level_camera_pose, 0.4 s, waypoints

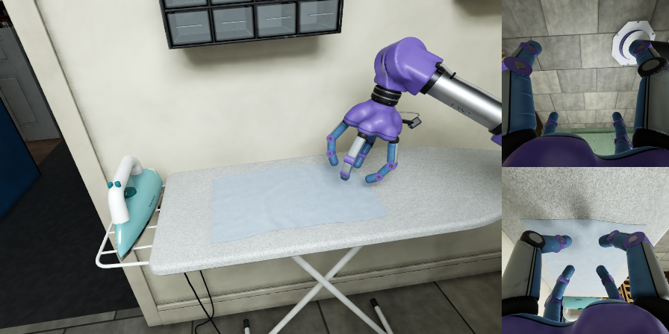R 234 416 642, -28 96 -2, -57 -18 -80, 76, tips 0 -48 179, 48 0 179, 0 48 179, -47 0 179. L -192 277 -96, 0 100 0, 65 0 76, 195, tips 0 110 179, 110 0 179, 0 -110 179, -110 0 179. Camera 1357, -4 52 85, 100 7 0
R559604410472596498443482420076t500500500i500500500m500500500r500500500 L452569226500600500565500576195t500500500i500500500m500500500r500500500

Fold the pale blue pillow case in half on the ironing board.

R561608411472596499443482420077r499500500
